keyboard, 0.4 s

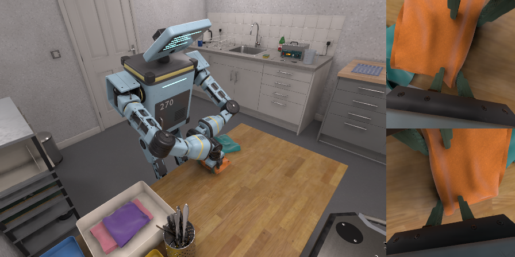R 94 884 917, 7 98 19, 70 -18 69, 35. L 13 885 999, 17 98 10, -68 19 -71, 29. Base. Camera 1651, -2 54 84, 100 4 0

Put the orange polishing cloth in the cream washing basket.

R> a1 x5 L> f1 s1 x6
